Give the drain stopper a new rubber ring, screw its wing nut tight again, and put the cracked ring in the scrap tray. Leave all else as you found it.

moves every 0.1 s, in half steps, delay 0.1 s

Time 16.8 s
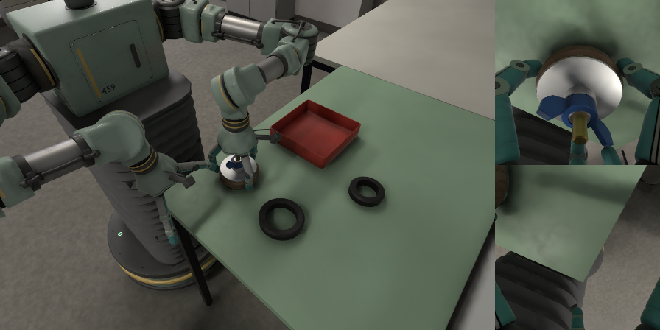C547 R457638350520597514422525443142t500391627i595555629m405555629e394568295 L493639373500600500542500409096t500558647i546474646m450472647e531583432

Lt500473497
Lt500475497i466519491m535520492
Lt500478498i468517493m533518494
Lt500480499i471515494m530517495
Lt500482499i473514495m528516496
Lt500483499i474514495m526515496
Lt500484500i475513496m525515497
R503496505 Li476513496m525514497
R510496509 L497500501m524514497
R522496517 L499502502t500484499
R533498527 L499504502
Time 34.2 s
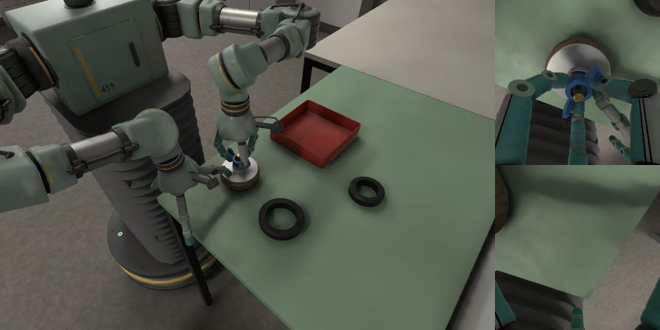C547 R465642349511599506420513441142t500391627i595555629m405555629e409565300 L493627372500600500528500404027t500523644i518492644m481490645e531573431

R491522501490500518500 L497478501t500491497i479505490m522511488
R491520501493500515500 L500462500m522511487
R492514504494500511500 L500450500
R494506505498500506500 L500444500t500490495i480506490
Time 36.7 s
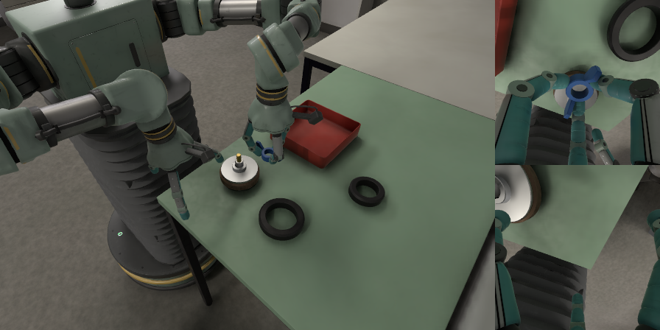C547 R469619353510599507420512442142t500416645i574543645m426543645e408552303 L520617363500600501528501404028t500524644i518491645m480490645e531563433

R598476575493500510500t500507502i489494503m511494503 L642520461t500484493i474511484m530514480
R604484581490500512500t500506501i490494501m510494501 L633536465t500483492i472512483m531515479
R602490583490500512500t500505500i490494500m510494500 L612562471e487544456
R595490576491500510500t500505500i491495500m509495500 L587584477
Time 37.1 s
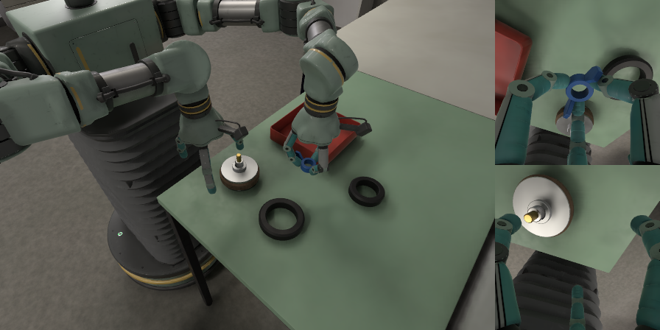C547 R483617363504600503419505441131t500423647i562536647m438536647e427548316 L538621358499600500528501404027t500524644i517492644m481490645e530564428

R577492562494500506500t500509500i490495500m510495500 L555596486
R555492545496500505500t500509500i490494500m510494500 L528594492
R532494525t500509500i490494500m510494500 L509578497
R513496512t500508500i490494500m510494500 L501560498t500488495i479508489m525512485
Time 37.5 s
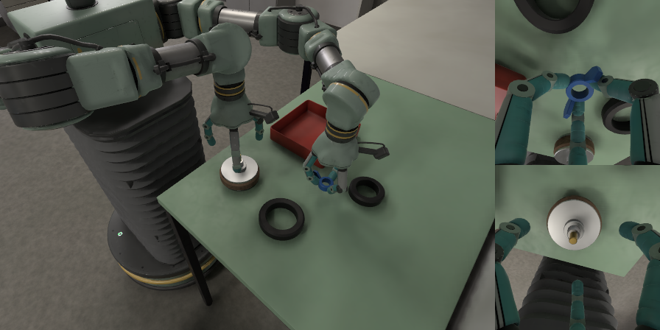C547 R494616371500600500419500441103t500435647i549528647m451528647e438547328 L546637356500600500528501404027t500524644i517492644m481490645e529573425

Rt500508500i490494500m510494500 L498542499t500491496i481506491m523511487
Rt500508500i490494500m510494500 L496526501
Rt500509500i490494500m510494500 L497514501
Rt500509500i491495500m509495500
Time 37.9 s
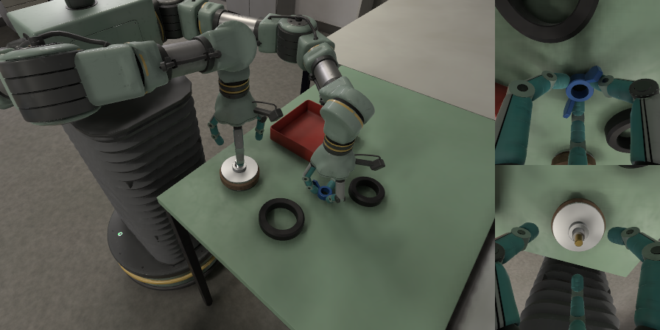C547 R494616371500600500419500441079t500445647i538522647m462522647e439547329 L546641356500600500528500404028t500524644i518491645m481490645e529577425

Rt500510500i495497500m505497500
Rt500509500i497498500m503498500 Lt500488495i478508488m525513485
Rt500511500 Lt500485494i475510485m528515482
Rt500503499i495497499m505497499 Lt500483492i472512482m530516479
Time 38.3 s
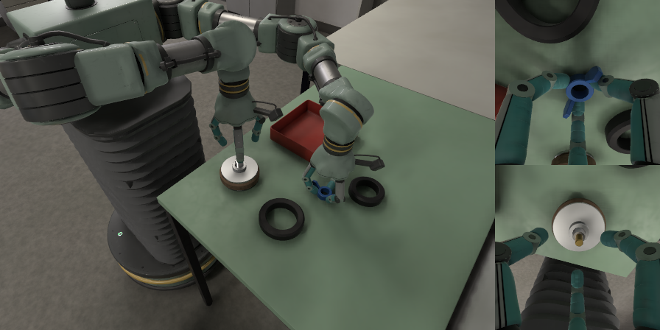C547 R494616371500600500419500441066t500455647i534520647m466520647e439547329 L546641356500600500528500404028t500524644i518491645m481490645e529577425

Rt500510497i484491495m516491495
Rt500503499i498499499m502499499 Li473511483
R496498499t500511499i492496498m508496498
R495498496t500500501i509505502m491505502
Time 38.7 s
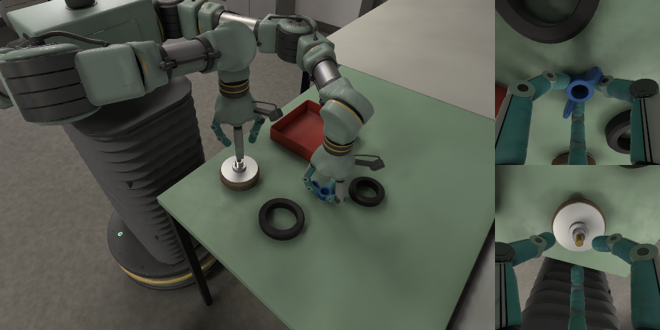C547 R494616371500600500419500441049t500463646i526515645m474515645e439547329 L546641356500600500528500404027t500524643i517491644m481490645e529577425

Rt500499501i507504502m493504502
hold
hold
hold
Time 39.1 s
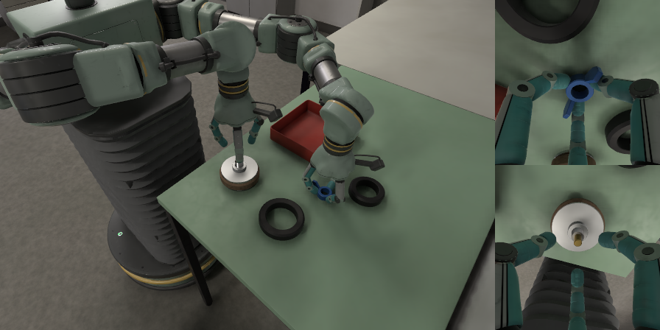C547 R494617371500600500419500441060t500462646i533519647m467519647e439547328 L546641356500600500528500404027t500524643i517491644m481490645e529577425

R497504501 L496500501t500487495i479509489m524513486
R497514501 Lt500496498i492503497m509505496
R498532499 L496498501t500501500i501500500m499500500
R498546499 Lt500502500i501499500m498499500
R498558499 Lt500503500i502498500m498498500
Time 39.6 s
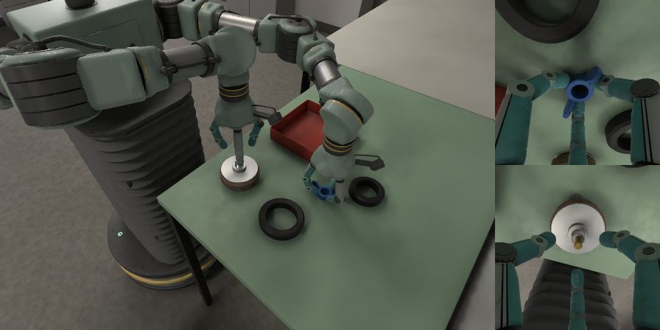C547 R494621371500600500419500441060t500462646i533519647m467519647e439549328 L546641356500600500528500404032t500526644i519491645m479489645e529577425

R497564501 Lt500504500i503498500m497498500
R497562501 L496492501t500516502i516490501m486491501
R497552501 L496480501t500523502i522486501m475484500
R498538499 L496460501t500529502i531480500m464478498
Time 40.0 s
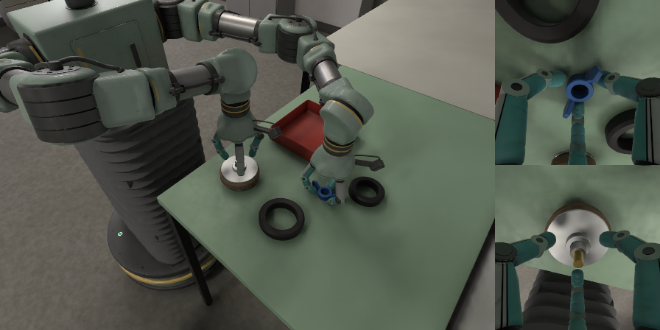C547 R494630371500600500419500441060t500462646i533519647m467519647e441555327 L546641356500600500528500404058t500540645i531483646m468482646e529577425

R496524499 L496438501t500526501i527483500m472483499
L496418501t500520501i521488500m482490500
R496506501 L496408501i511494500
L497406501t500505500m498499501
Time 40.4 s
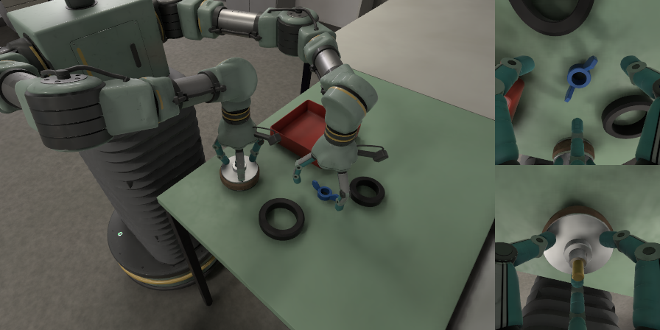C547 R494632371500600500419500441060t500462646i533519646m467519646e441557327 L545631356500600500528500404120t500568647i558467647m440465646e529570425

R498506499 L499412502
R498506499 L497428501
L497446501
hold
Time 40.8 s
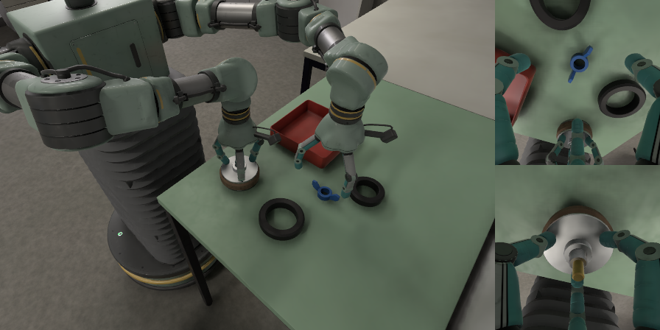C547 R494632371500600500419500441060t500462646i533519646m467519646e441557327 L545619356500600500528500404122t500569647i559466647m440465646e528563425

L498482499
hold
hold
hold
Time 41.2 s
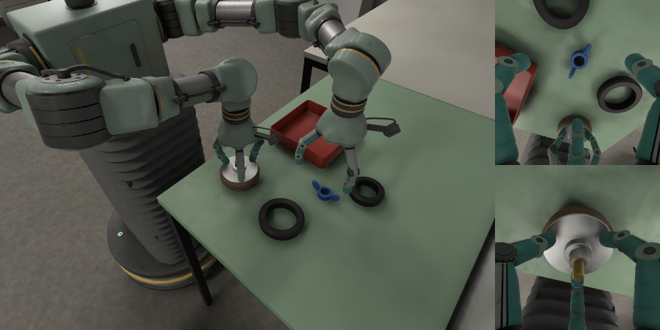C547 R494632371500600500419500441060t500462646i533519646m467519646e441557327 L546617356500600500528500404122t500569647i559466647m440465646e528562424

Rm499501501
Rt500499500i500501501
hold
L496498501
hold
Ri500501501
L496498501
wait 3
Rt500508500i493496500m507496500
Rt500512500i490494500m510494500
Rt500512500i489494500
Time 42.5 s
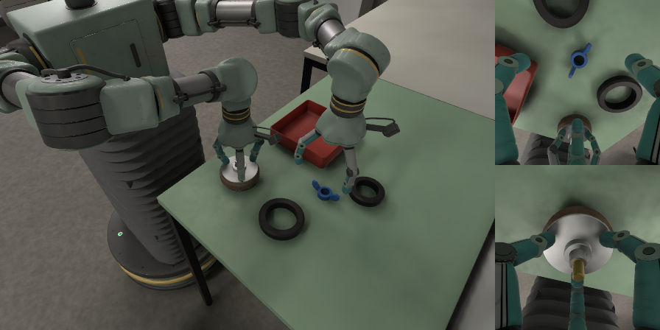C547 R494632371500600500419500441057t500465647i532518647m468518647e441557328 L545617356500600500528500404122t500569647i559466647m440465646e528562425

Rt500511500i489494500m511494500
Rt500505500i496498500m504498500
Rt500504500i496498500m504498500
Rt500501500i498499500m501500500
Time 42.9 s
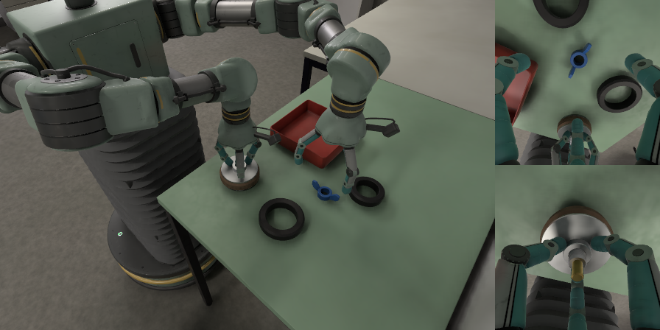C547 R494632371500600500419500441035t500476647i523514646m477513646e441557327 L545617356500600500528500404122t500569647i559466647m440465646e528562425

Rt500510496i488493495m512493495
Rt500519491i477486488m523486488
Rt500524488i473483483m529483483
Rt500521489i476485485m527484484
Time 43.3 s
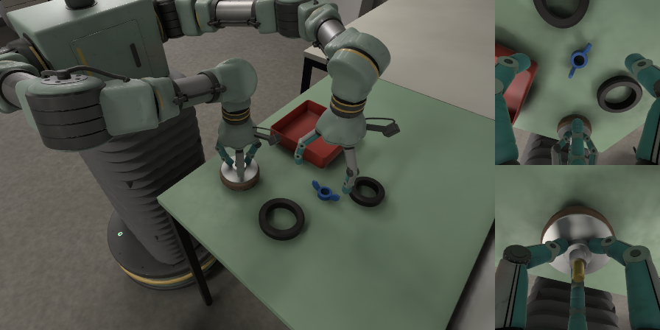C547 R494633371500600500419501441029t500479645i519512645m479512645e441557327 L545617356500600500528500404122t500569647i559466647m440465646e528562425

Rt500520490i477485486m526485485
Rt500519491i478485487m525485486
Ri478486487m524485486
R496500499
R496490499t500518491i479486487m523485487
R496472499
R496446501
R497422501
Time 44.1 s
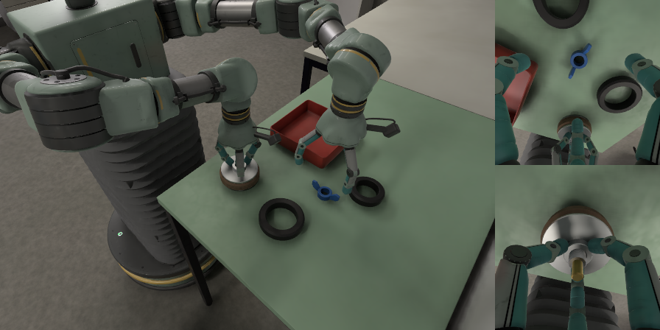C547 R494630371500600500419500441029t500479645i519512645m479512645e441556327 L545617356500600500528500404122t500569647i559466647m440465646e528562425

R497406503
R496402501 L489496503
R492402499 L475496507
R475412492 L445496514
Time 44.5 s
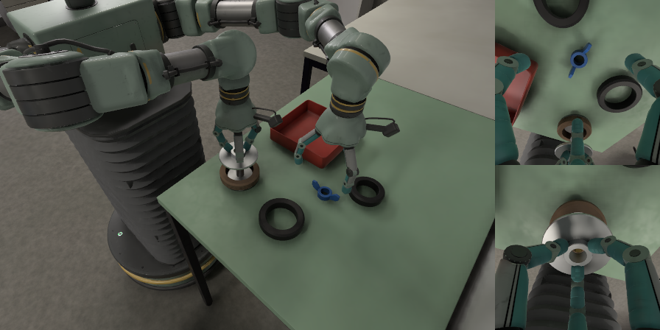C547 R494615371500600500419500441029t500479645i519512645m479512645e439547328 L544617357500600500528500404122t500569647i559466647m440465646e528561425

R449428484 L411496522
R419450472 L381496531e516514536
R392472464 L360496537
R373488456 L351498541
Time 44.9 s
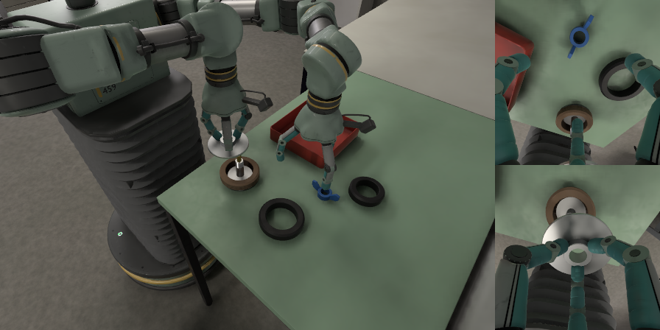C547 R485608368500600500419500441029t500479645i519511645m479512645e430540323 L530617360501600500528500404122t500569647i559466647m440465646e530562431

R365498451i479487488m522485487 L348496544
R365508451 L349498545
R372522453 L352498543
R393530462 L370498539
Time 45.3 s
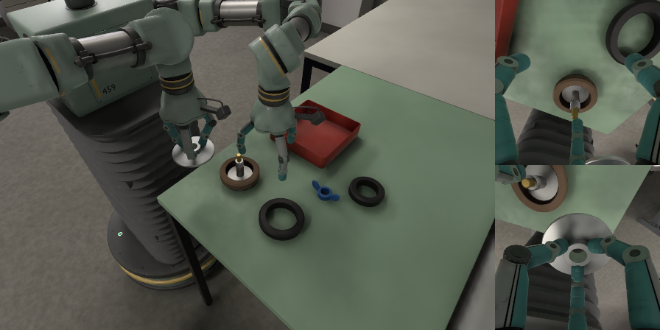C547 R465609361501600500419501441029t500479645i519511645m479512645e415540311 L507617367501600500528500404122t500569647i559466647m440465646e531564433

R417534471 L396498530
R445526482 L430498522
L460498515
hold
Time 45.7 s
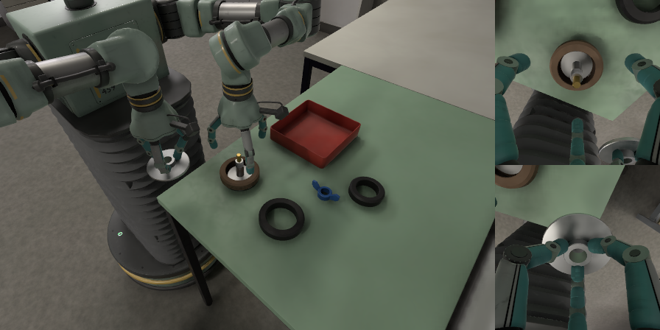C547 R454614357500600500419501441029t500479645i519511645m479512645e408543306 L494617371501600500528500404122t500569647i559466647m440465646e531565430

hold
Rm521484487
hold
hold
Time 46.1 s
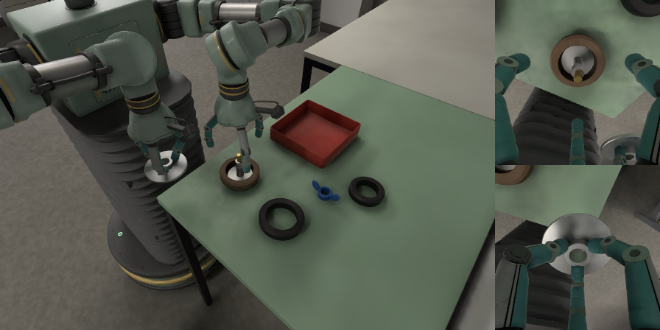C547 R454614357500600500419500441029t500479645i519512645m479512645e407543305 L493617371500600500528500404122t500569647i559466647m440465646e531565430

hold
hold
hold
R499498504
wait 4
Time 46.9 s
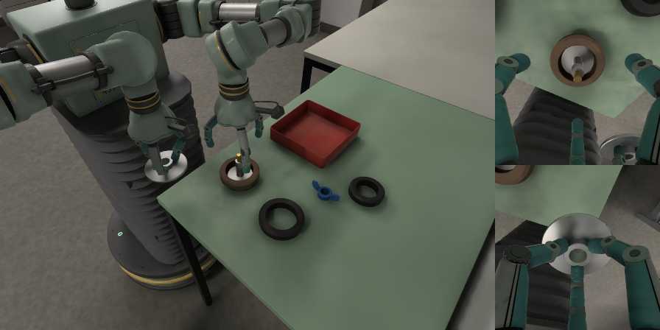C547 R454614357500600500419500441029t500479645i519512645m479512645e408543306 L493617371500600500528500404122t500569647i559466647m440465646e531565430

L497506501
L497518501
L496540501
L495560503
L497576503
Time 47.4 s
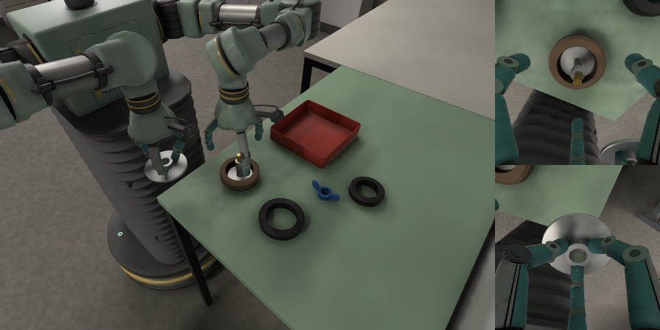C547 R454614357500600500419500441029t500479645i519512645m479512645e408543306 L493622371500600500528500404122t500569647i559466647m440465646e531569430

Re500500500 L497584503e502566501
L497580501
L497568501
L499550502
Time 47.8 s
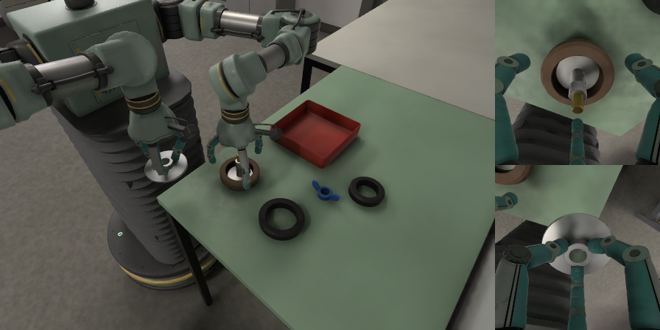C547 R454614357500600500419500441029t500479645i519512645m479512645e408543306 L493634371500600500528500404122t500569647i559466647m440465646e531578430

Rm521483487 L497530501
L497516501
L497506501
hold
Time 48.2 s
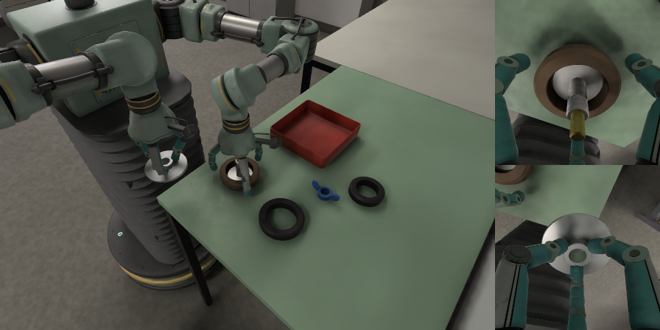C547 R454614357500600500419500441029t500479646i519512645m479511645e408543306 L493638371500600500528500404122t500569647i559466647m440465646e531580430

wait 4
L499496502
hold
Ri481486489m523485487
hold
L499498502
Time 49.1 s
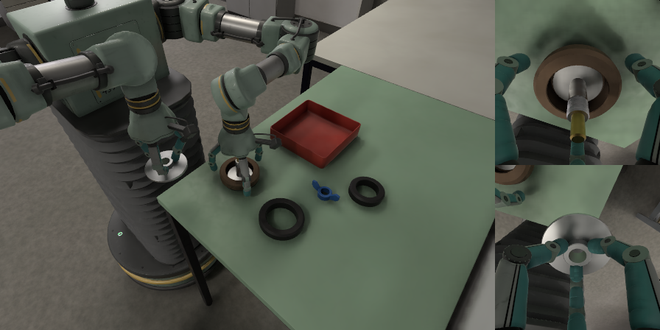C547 R454614357500600500419500441029t500479646i519511645m479511645e408543306 L493638371500600500528500404122t500569647i559466647m440465646e531580430

hold
hold
Lt500488500i492504500m508505500
Lt500485500i489506500m511506500
Li489506500m511506500
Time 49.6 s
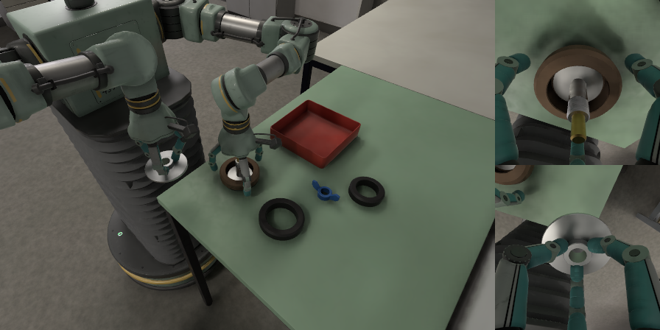C547 R454614357500600500419500441029t500479646i520511645m479511645e408543306 L493639371500600500528500404107t500560647i554469647m446469646e531580431

Lt500495500i496503500m505503500
Lt500509500i499500500m501501500
Rt499518492i481488489m521485487 Lt500498501i486508500m515509500
Lt500484500i471516496m529517496
Lt500471497i461522490m539522491
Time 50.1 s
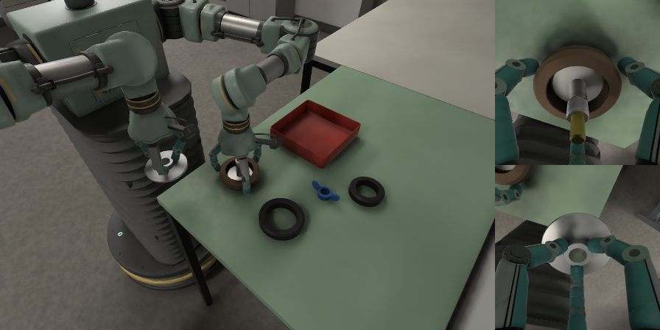C547 R454614357500600500419500441029t500478646i520511645m479511645e408543306 L493639372500600500528500404099t500560647i549473647m451472647e531581431

Rt499519491m521485488
Rt499518491i482488490 Lt500474497m536519491
Rt499518491m520486488 Lt500476498i466519492m535519492
Rt499518491i482489490 Lt500478498i468518493m532517493
Lt500481499i470517494m530516494
Lt500482499i472516495m529515495
Lt500483499i473515495m527514495
Li474515496m527514496
L497492501t500484500m526513496
L497482501
L497464501i475514496
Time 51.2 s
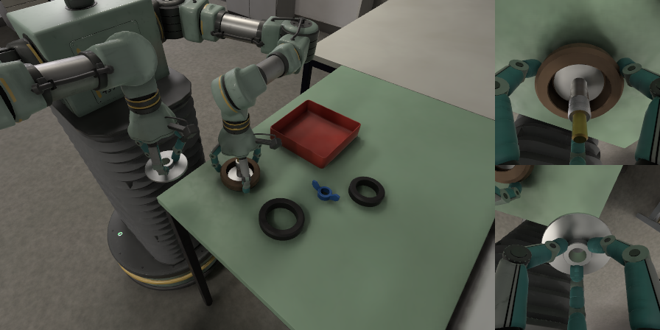C547 R454614357500600500419500441029t500478646i520511645m479511645e408543306 L493638371500600500528500404097t500559647i548473647m452473647e531580430

L497440501
L498420499
L498404499
L503402505
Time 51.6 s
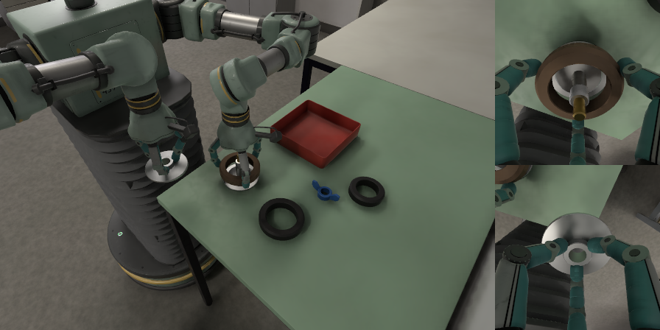C547 R454614357500600500419500441029t500478646i520511645m479511645e408543306 L493629371500600500528500404097t500559647i548474647m452473647e531574430

L510404509
L528418524
L551438539
R499496502 L577460556
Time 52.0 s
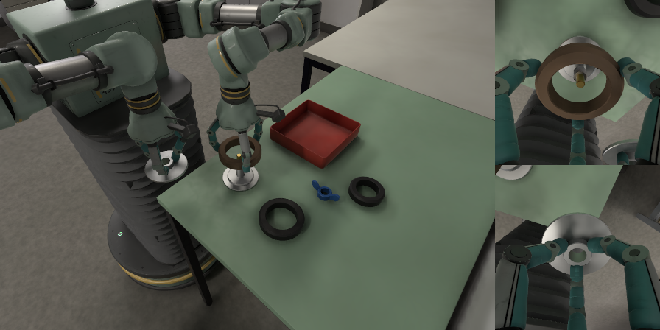C547 R454614357500600500419500441029t500478646i520511645m479511645e408543306 L497616374500600500528500404097t500559647i548474647m452473647e532565434

L598478569
L611488579
L616494583
L618496586
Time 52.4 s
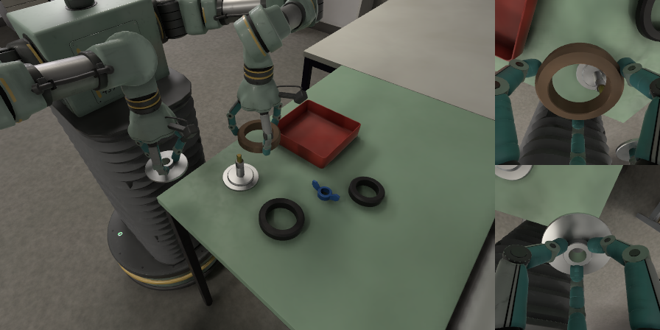C547 R454614357500600500419500441029t500478646i520511645m479511645e408543306 L510614383500600500528500404097t500559647i548474647m452474647e535562450

L618496586
L616500583
L614506582
L607520578
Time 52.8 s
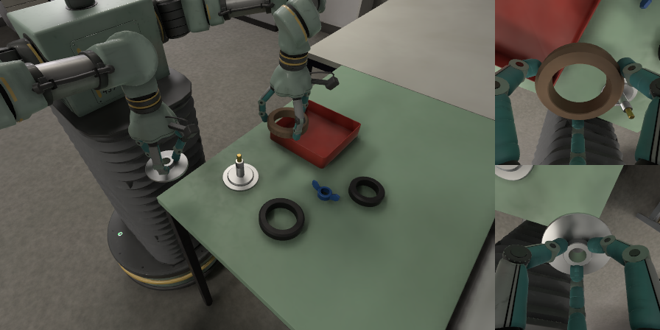C547 R454614357500600500419500441029t500478646i520511645m479511645e408543306 L528614395500600500528500404097t500559647i548474647m452474647e536562466

Rt499519491i483489491m520485488 L601534572
L584542560
L563538547
L540528532
